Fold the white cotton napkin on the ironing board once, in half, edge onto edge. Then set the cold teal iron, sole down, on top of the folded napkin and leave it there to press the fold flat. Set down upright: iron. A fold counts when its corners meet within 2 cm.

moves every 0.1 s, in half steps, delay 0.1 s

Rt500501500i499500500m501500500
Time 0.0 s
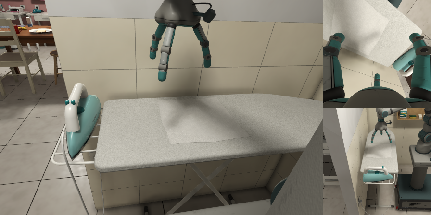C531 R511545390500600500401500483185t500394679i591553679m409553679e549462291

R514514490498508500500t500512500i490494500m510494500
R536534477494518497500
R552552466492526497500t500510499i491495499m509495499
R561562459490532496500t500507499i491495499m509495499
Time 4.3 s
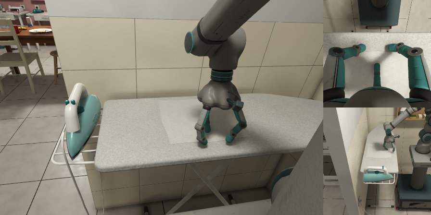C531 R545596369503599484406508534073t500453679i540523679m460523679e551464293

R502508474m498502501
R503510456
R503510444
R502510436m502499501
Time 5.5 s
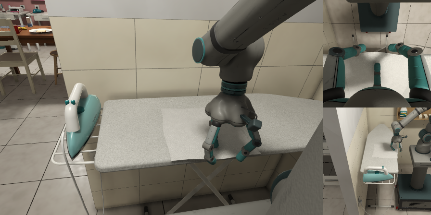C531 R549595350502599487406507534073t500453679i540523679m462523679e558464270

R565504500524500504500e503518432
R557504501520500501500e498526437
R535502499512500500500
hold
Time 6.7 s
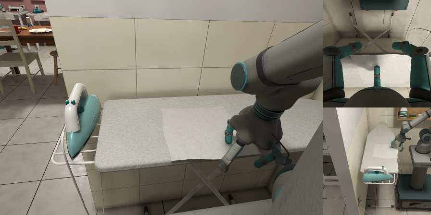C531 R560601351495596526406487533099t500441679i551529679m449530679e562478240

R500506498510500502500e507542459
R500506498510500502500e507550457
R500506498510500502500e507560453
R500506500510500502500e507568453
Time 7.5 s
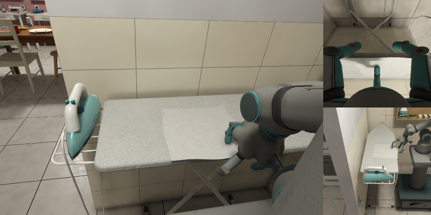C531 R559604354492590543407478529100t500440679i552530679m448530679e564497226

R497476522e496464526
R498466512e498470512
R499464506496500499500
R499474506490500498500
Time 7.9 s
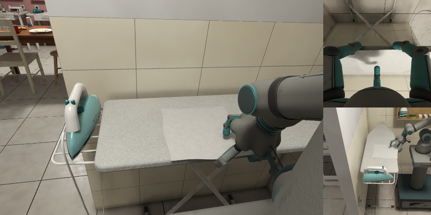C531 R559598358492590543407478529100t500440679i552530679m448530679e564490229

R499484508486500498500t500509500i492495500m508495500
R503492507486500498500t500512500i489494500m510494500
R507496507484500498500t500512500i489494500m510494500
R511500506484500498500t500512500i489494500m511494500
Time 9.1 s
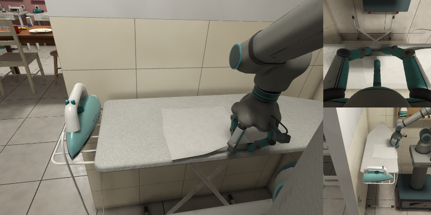C531 R565597361498599510406495534029t500475676i520512675m479512675e556475261

Ri497498499
Rt500502500i498499500m502499500
Ri498499500
hold
Rt500499501i501500502m499500502
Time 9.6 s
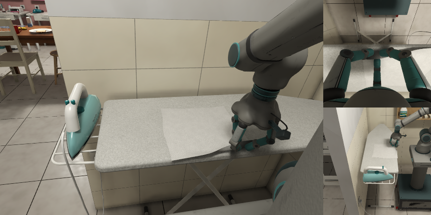C531 R565597361499600508406496534018t500479675i515508674m484509674e556475262

Rt500498502i503502503m497502503
Rt500497502i504502503m496502503
Ri503502502
Rt500499501
Ri502501501m498501501
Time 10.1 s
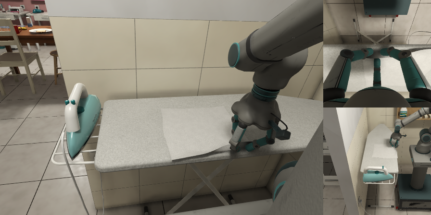C531 R565597361499600508406496534027t500476678i519511677m480512677e556475262

Rt500499501i502501501
Rt500500501i501501501
R504502499498500500500t500503499i496498499m504498499
R507502497t500507497i492495496m508495496
R509502495498500500500t500508497i491494495m510495496
R509502495498500500500m507496497
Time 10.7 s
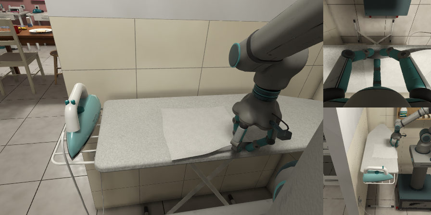C531 R566598360499600507406496534013t500482676i513507675m486508675e556475263

R507502497i496498499
Rt500502499m502499499
Ri498499500m502499500
Rt500502500
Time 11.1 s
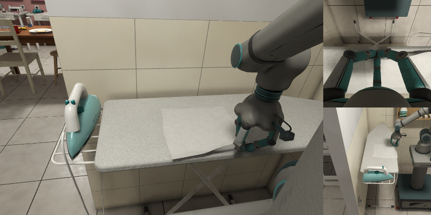C531 R567598360499600506406497534006t500486675i510505674m490506673e555475263

Ri498499499
Rt500502500i497499499m502499499
Rm503498499
Rt500502500i497499499
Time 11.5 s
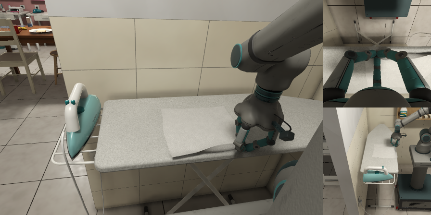C531 R567598360499600506406497534003t500487675i509505674m490505674e555475263

Ri497499499
Ri496499499m503498499
Rt500502499i495498498m504498498
hold
Rt500503499
R500498502494500499500
R499496508482500497500m505498498
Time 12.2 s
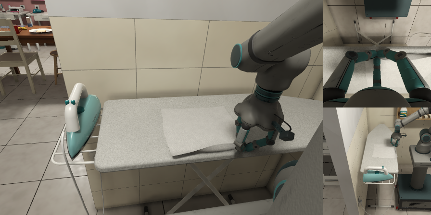C531 R567598360499600505406497534002t500488675i509504675m490505675e555475264

R498496512472500496500
R498496514468500495500i495498498
R498494516466500495500t500503499
R498494516464500494500
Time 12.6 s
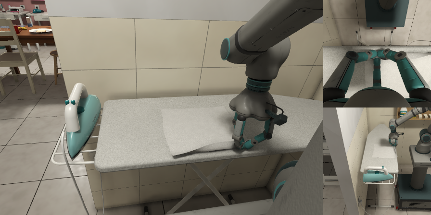C531 R567597362503598482406509534002t500488676i509504675m490505675e554473283

R498494514464500494500
R498494514464500494500t500504498i494497497m506497497
R497494518467500493500
R495496519471500493500
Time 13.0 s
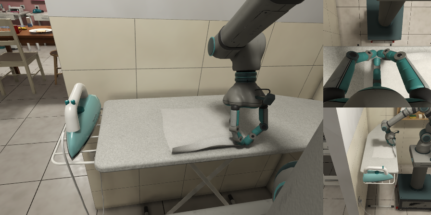C531 R567595365508590457407522529002t500488676i508504675m490505675e552476304

R494496525476500496500
R494494536482500497500
R491492545486500498500
R491492547
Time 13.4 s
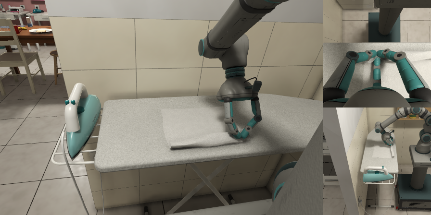C531 R565593372510582444408529526002t500488676i508504675m490505676e551481319

R490496551
R487498557
R486500563
R486502567
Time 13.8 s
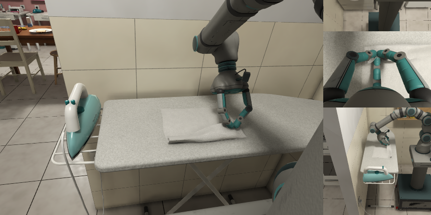C531 R562593384510581443408529525002t500488676i508504675m490505676e549486329

R485502569
R485504569504500501500
R485506569510500502500
R486508565516500502500
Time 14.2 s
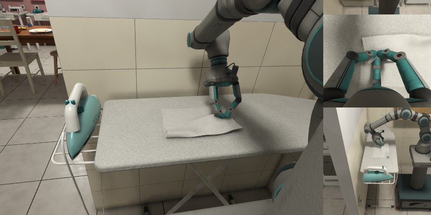C531 R559594400510583445408528526002t500488676i508504675m490505676e547493340

R489508559517500505500
R490504551519500505500
R493502547520500503500
R493502543518500503500
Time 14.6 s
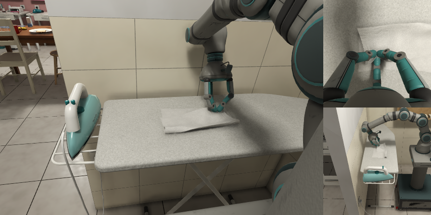C531 R556595412507590457407522529002t500488676i508504675m490505676e547495342

R495502534514500502500
hold
hold
R500500500
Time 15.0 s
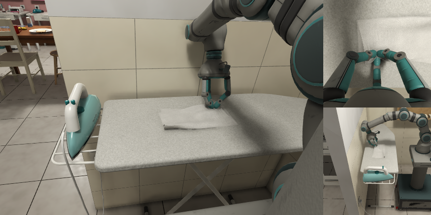C531 R556595416506592462407519531002t500488676i508504675m490505676e547495342

hold
R504500501
R510498502
R514498502
R516500502
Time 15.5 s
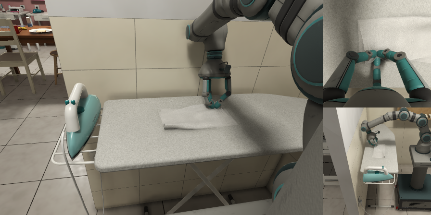C531 R557595417506592462407519531002t500488676i508504675m490505676e548495342

R514500502
hold
hold
hold
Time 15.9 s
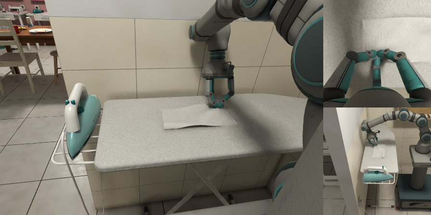C531 R559595417506592462407519531002t500488676i508504675m490505676e548495343

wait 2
Rt500503498i496498497m505498497
R500498502t500491502i506504501m495504501
R499496504t500475503i523514503m479513503
R499496504t500467503i530519504m470518504
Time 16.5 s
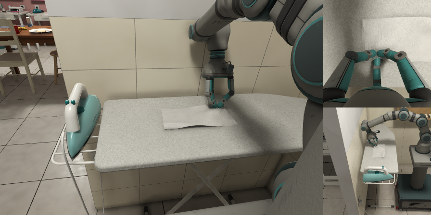C531 R559595418506592462407519531018t500479678i515508676m485509676e548495343

Rt500475501i526515503
R500498502i514508501m486508501
Rm489507501
Rm490506501
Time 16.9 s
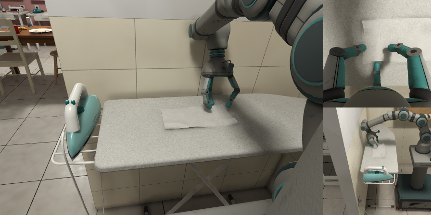C531 R559594418506592463407519531069t500454679i540523679m465520678e548495343

Rm490506501
Rm490506502
Rm490506502
R499498504m490506503
R498488512m489506503
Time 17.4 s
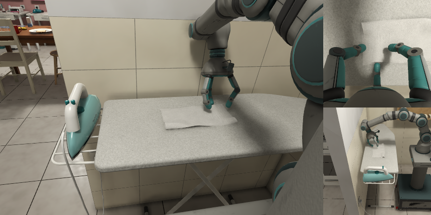C531 R559594418506593463407519531072t500454679i540523679m462522677e548495343

R491476517m491505503
R482470511501498504500m496502501e496502497
R465462503505496507500m504498499
R443456487508492511500m506496499
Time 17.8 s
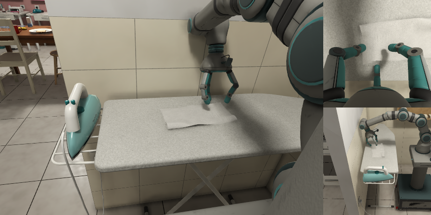C531 R556589421505593464406517530079t500454679i540523679m452528680e547495342

R425452476512488516500m506497499
R417452473511488518500m505497500
R416458471509488518500t500505500i496498500m505497500
R412464470510490516500m505497500
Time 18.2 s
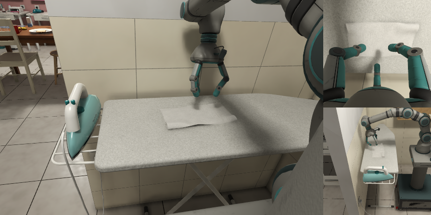C531 R539579416497596471403504523074t500454679i540523679m459524679e544485331

R410468470510490516500t500502499i497498499m503498499
R410472470510490516500t500505499i493496498m508496498
R410474470508492513500t500501500i499499500m502499500
R410476470508492513500
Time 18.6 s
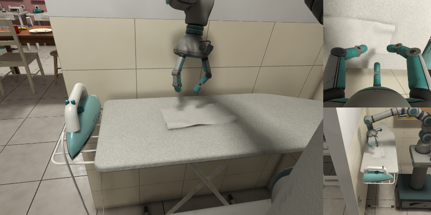C531 R519572410488597478401492515060t500460678i534520678m466520678e541479321

R410476470508490513500
R410476470508490513500
R408476469508492515500
R407474471508492515500
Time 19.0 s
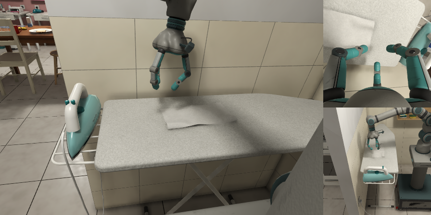C531 R498567403481597484402482507062t500459679i535520679m465520679e539476313

R409476472508492513500
R409476472508490513500
R410476470508490515500
R408480469508492513500
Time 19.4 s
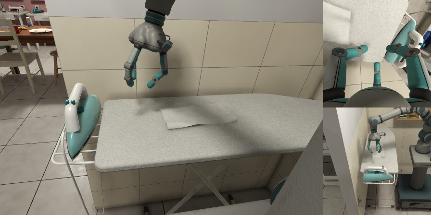C531 R478561397472595488404472498062t500459679i535520679m465520679e538474308

R406486469508494511500
R406492469506494511500
R407496471506494511500
R405502471504494511500e478514497
